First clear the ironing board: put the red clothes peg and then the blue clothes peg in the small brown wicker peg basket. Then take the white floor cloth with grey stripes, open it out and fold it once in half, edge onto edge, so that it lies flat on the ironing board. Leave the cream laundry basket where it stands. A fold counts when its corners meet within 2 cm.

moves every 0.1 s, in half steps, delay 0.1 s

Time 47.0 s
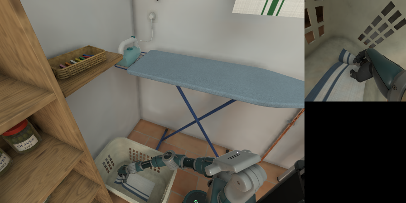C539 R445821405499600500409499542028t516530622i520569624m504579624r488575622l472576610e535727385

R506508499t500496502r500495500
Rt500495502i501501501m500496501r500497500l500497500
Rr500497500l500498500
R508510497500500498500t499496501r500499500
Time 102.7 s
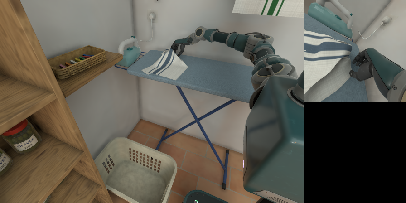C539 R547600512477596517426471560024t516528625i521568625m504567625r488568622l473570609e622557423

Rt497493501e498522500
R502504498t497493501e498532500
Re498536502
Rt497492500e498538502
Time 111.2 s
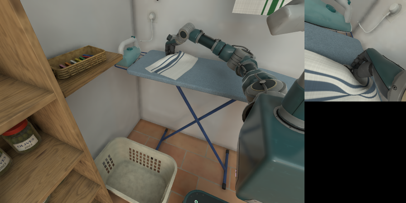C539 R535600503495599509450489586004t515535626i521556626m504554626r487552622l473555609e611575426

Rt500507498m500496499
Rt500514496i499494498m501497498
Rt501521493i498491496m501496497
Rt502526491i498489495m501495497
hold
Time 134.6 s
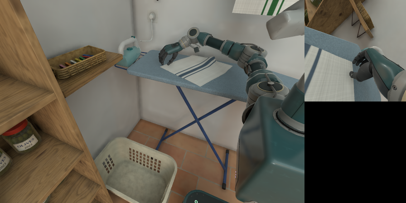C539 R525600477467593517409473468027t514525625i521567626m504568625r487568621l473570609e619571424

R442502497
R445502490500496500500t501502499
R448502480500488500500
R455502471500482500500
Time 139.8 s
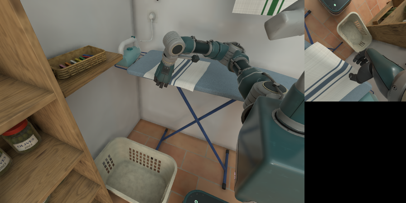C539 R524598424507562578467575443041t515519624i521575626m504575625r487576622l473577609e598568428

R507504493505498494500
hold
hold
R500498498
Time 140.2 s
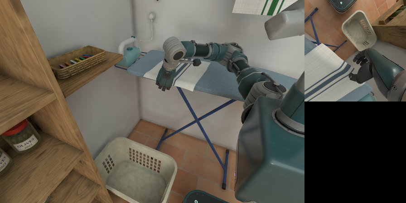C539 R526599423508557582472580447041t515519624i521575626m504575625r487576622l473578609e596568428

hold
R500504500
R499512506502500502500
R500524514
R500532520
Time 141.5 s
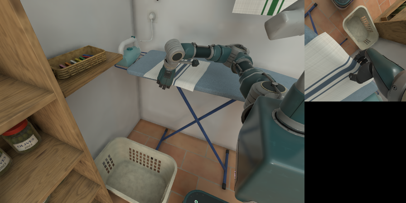C539 R528604434508557582470580447041t515519624i521575626m504575625r487576622l473578609e603570427

R500482498
R500490498
hold
hold
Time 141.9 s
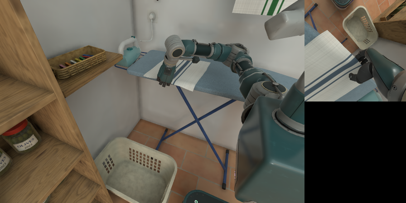C539 R527601434508557582470580447041t515519624i521575626m504575625r487576622l473578609e603569428

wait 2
R498500496t500503500i500497500m500497500r500497500l500497500
R499502494t501505500m500499500r500494500l500494500
R499504494t500502500m500498500r500498500l500499500
Rt500504500i500494500m500495500r500495500l500496500
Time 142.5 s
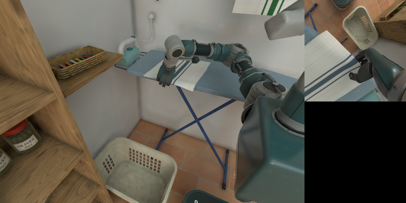C539 R527601434508557582470580447036t515522624i521573626m504574625r487572622l473574609e602569428

R498502496t500504500l500496500
R499502494i500494500m500495500r500495500
R499504494t500504500i500496500m500495500r500496500l500496500
R501504494t500504500i500495500m500495500r500495500l500495500
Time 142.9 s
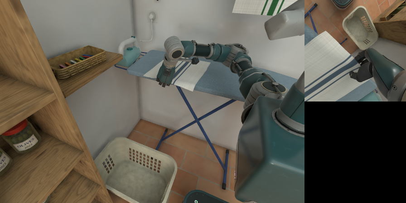C539 R527602433508557582470580447026t515526624i521567626m504568625r487567622l473570609e602569428

R501502494t500504500m500495500l500495500
R499502494t500504500i500495500m500495500r500495500l500495500
R498502496t500504500m500496500l500496500
R498504496t500504500i500495500m500495500r500495500l500495500
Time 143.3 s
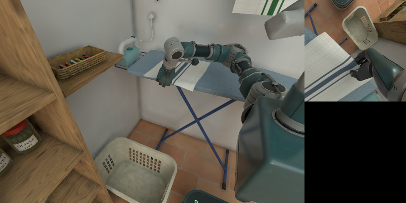C539 R527603432508557582470580447016t515530624i521561626m504562625r487562622l473564609e602570428

R500504496t500504500m500496500
R501504494t500504500i500495500m500495500r500495500l500495500
R499502494t500505500i500493500m500495500r500495500l500494500
R499502494t500505500i500493499m500495500r500495500l500494500
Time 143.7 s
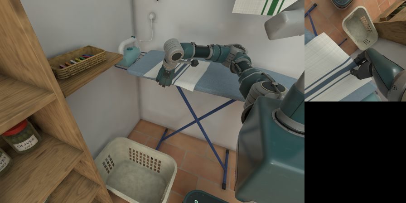C539 R526604432508557582470580447006t515535624i521556626m504556625r487556622l473558610e601570428

Rt500505500i500492498m500495500r500494500l500494500
Rt500505500i500494498m500495500r500494500l500494500
Rt500507500m500494500r500495500
Rt500507498i499496499m500498499
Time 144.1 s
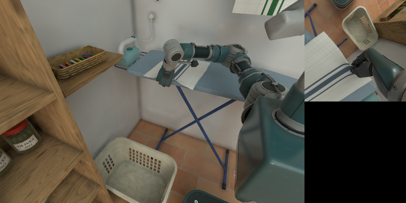C539 R526604432508557582470580447000t515537626i522552626m504551626r487549622l472550610e601570428

Rt501514495i498492497m500496497
Rt502520492i498488495m501494496
Rt502521492i499488495
Rm501494497
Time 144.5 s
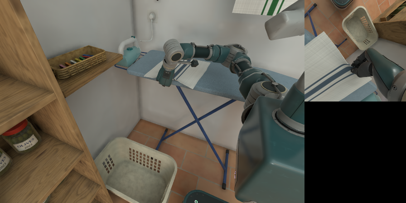C539 R526604432508557582470580447000t515538625i521551626m504551626r487547622l473549610e601570428

R500500498
hold
hold
R502496500496500502500
R504488502491500505500
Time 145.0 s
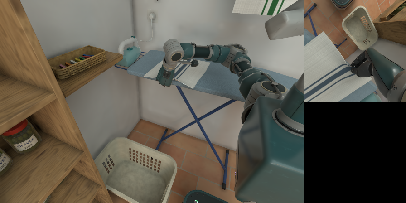C539 R526604432508557582470580447000t515538625i523551626m505551626r487547622l473549610e601570428

R507476509483500510500
R510468515476498513500m500494497
R517466526470500515500
R522468535468500516500
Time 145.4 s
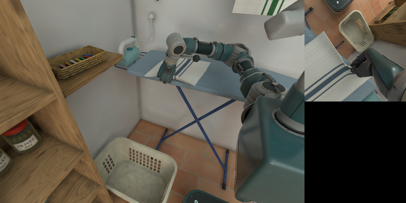C539 R527601434504566575466572439000t515539625i523551626m505550626r487547622l473549610e606569427

R525470543466500518500
R529474548468500518500
R529480548472500517500
R529486548476500513500
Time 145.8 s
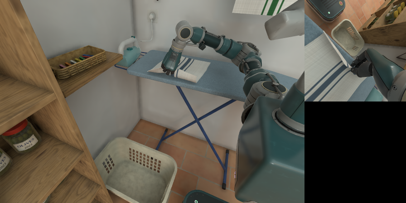C539 R532595441495581558459551425000t515539625i523551626m504550626r487547622l473549610e615569425

R529490550483500510500
R532494554487500507500
R534496556489500505500
R534498554489500505500
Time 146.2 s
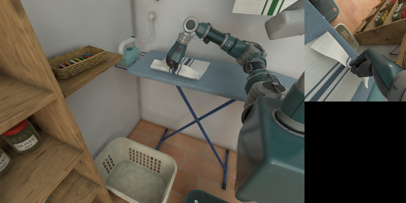C539 R537594452488588546455536418000t515539625i523551626m504550626r487547622l473549610e620569423

R527498543493500505500
R519498530496500504500
R511498513
hold
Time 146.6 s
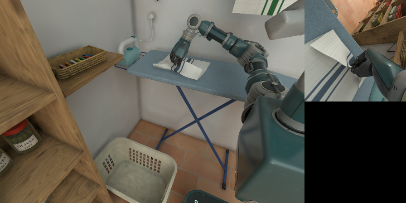C539 R543594461485590541454530416000t515539625i523551626m504550626r487547622l473549610e621569423

hold
hold
R500498498
hold
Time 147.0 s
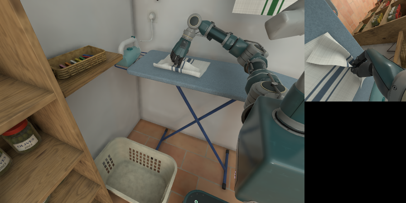C539 R543594462485590540454530416000t515539625i523551626m504550626r487547622l473549610e621569423

hold
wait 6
R507502507498500500500
R514506520496500502500
R522512535496500504500
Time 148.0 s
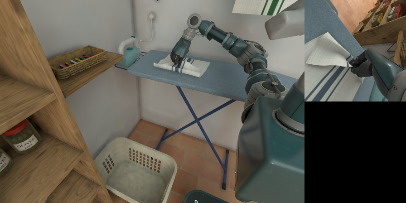C539 R544594463485591540454529416000t515539625i523551626m504550626r487547622l473549610e621569423

R527514543494500503500
R529516548494502503500
R529514548494502503500
R531512548500500500500
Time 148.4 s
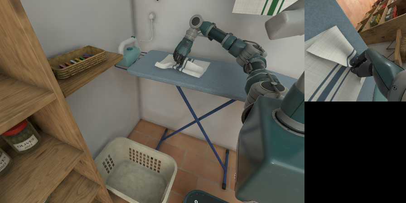C539 R549597472483592535453524415000t515539625i523551626m504550626r487547622l473549610e620569423

R531508548504500498500
R529506548508500497500
R529504548509500495500
R529502546509500495500e475494505
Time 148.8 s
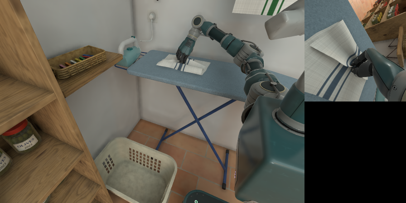C539 R555599482483591537453526416000t515539625i523551626m504550626r487547622l473549610e617569424

R527502543509500495500e473492507
R526500541509500495500e473494505
R524500539509500495500e471494505
R520500533508500497500
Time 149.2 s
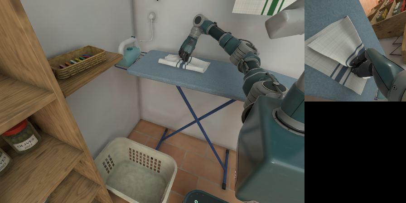C539 R561600492486590542455532417000t515539625i523551626m504550626r487547622l473549610e612568426

R517500526506502497500
R511500513
R504498502502500498500
hold
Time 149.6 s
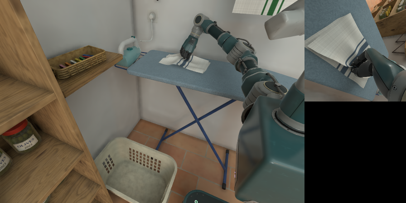C539 R564600497488589545455535418000t515539625i523551626m504550626r487547622l473549610e609567426

R500498496502500500500
hold
hold
hold
R508500499
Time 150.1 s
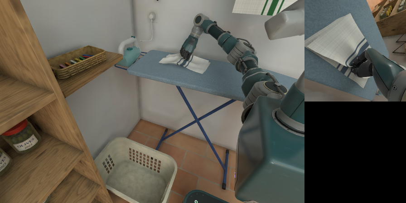C539 R564600497488588546455536418000t515539625i523551626m504550626r487547622l473549610e609567426

R514500502502500500500
R520502504
R518502504502500500500
hold
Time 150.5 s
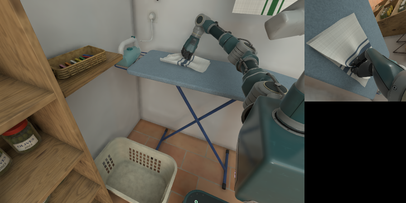C539 R566601498488588546455537419000t515539625i523551626m504550626r487547622l473549610e610567426

hold
R500498496
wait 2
R502498498502500498500t502518493i497490496m500495497r500501500l500501500
R504498502t501512496i498495498m500498498r500503500l500503500
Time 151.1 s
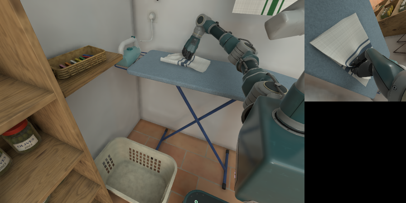C539 R567601499488588547455537419000t515539625i523551626m504550626r487547622l473549610e610567426

R504496502504500498500t501499499i499505500m500507499r500508500l499509500
R504496504504500498500t501501500i500502500m500503500r500506500l499505500
R506498505504500496500t501495500i500509500m500508500r501508500l500509500
R506498505504500496500t501497500i500505499m500503500r500504500l500504500
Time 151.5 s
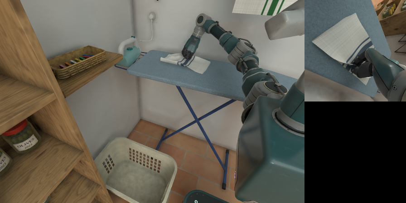C539 R568601500490587549455540420001t515539625i521554626m504555625r487554622l472556610e610567426

R507496507506500497500t500493500i500508499m500507500r500508500l501507500
R509492509511500495500t500499500i500503500m500501500r500502500l500502500
R509488511513500493500t500494500i500506500m500506500r500506500l500507500
R507480511515502492500t500493500i500506501m500507500r500507500l500508500
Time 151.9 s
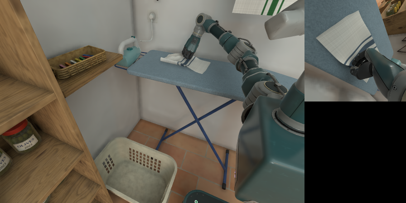C539 R569600503492584553457545422012t515534625i521561625m504560625r487560622l473562610e610567426

R497464508511512495500
R490450501504522500500i500503500
R484456496497530506500
R487472494493532509500
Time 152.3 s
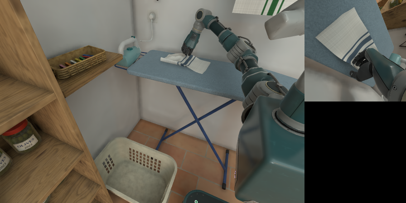C539 R569593505500582558451550429025t515527625i521567625m504567625r487567622l473570610e608566426

R486484496491534511500
R489488495491534511500
R487488494493532511500
R489490493493526509500
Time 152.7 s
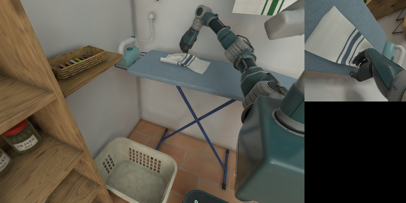C539 R566590504507586551431541440025t515527625i521567625m504567625r487568622l473570610e606564427

R493492495495520507500
R496494496497512506500
hold
hold
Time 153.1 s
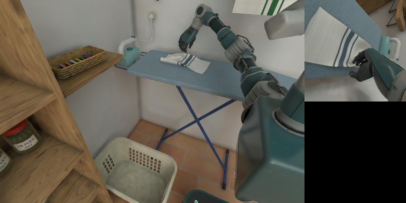C539 R565589504509588548423536448025t515527625i521567625m504567625r487568622l473570610e606564427

R500498496500500500500
hold
hold
R498498496500504502500
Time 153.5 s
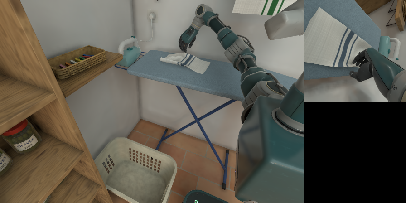C539 R565589504509588547422536448025t515527625i521567625m504567625r487568622l473570610e606564427

R494498495499508506500
R488496497497514510500
R482496496494518515500
R474496495492524519500
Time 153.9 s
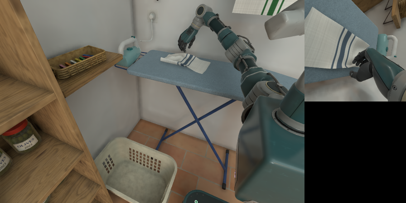C539 R563588504508589545417531453025t515527625i521567625m504567625r487568622l473570610e606565427

R474496495492528521500
R472496497489530523500
R472496497489530523500
R472496497491528523500
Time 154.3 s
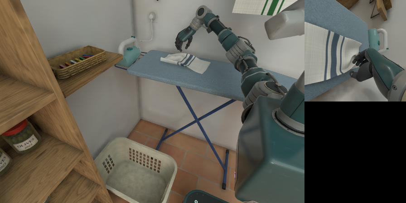C539 R557588503503592538406515469025t515527625i521567625m504568625r487568622l473570610e608566427

R474496497491528523500
R474498501491530523500
R473500503491530523500
R469500507492530521500
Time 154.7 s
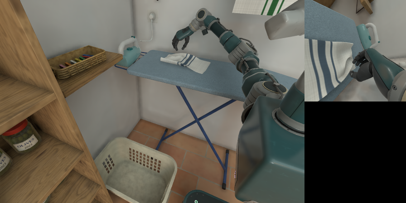C539 R551588504495594532401499489025t515527625i521567625m504568625r487568622l473570610e611568426

R467500510492530521500
R462502516492530519500
R462504520492532519500
R459504524492532519500e479498504
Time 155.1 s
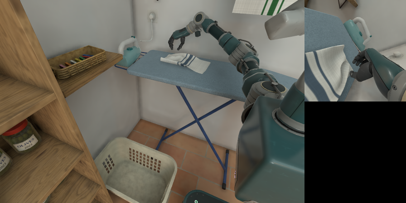C539 R543588507488595528402485511025t515527625i521567625m504568625r487568622l473570610e611569426

R461504526492532519500
R463504524492528517500
R469506521492526513500
R476502513495518509500
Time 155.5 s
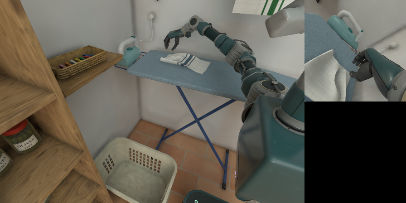C539 R535590513482595525409475532025t515527625i521567625m504568625r487568622l473570610e607569427

R487500507497512508500
R494500501
R498498498
R500498496502500500500
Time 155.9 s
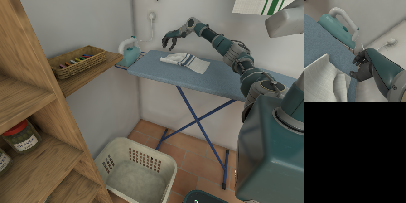C539 R533590515480595524413472540025t515527625i521567625m504568625r487568622l473570610e605569427

hold
hold
R501504494
R501514492
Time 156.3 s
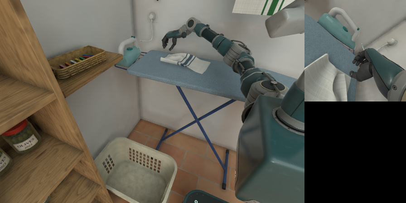C539 R533590515480595525413471540025t515527625i521567625m504568625r487568622l473570610e605569427

R503528488
R506538485
R506534487
R503524488
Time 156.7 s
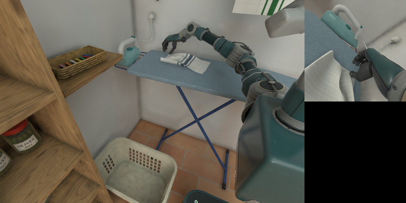C539 R533597513480595525413471540025t515527625i521567625m504568625r487568622l473570610e609571427

R501510492
hold
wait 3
R500500496
R500502498
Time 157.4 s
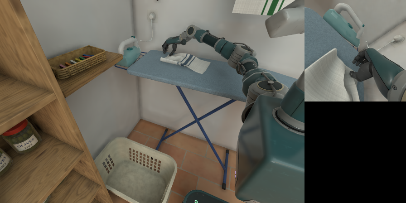C539 R533599512480595525413471540025t515527625i521567625m504568625r487568622l473570610e611571426

hold
R500500496
hold
hold
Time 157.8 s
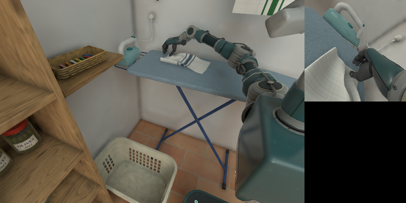C539 R533600512480595525413471540025t515527625i521567625m504568625r487568622l473570610e611571426

hold
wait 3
R500500496
hold
hold
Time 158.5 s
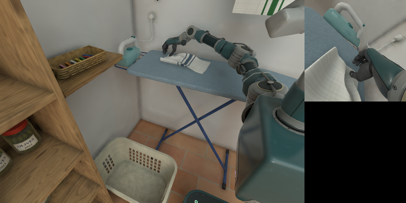C539 R533600512480595525413471540025t515527625i521567625m504568625r487568622l473570610e611571426

hold
hold
hold
R500500498
hold
R500500496
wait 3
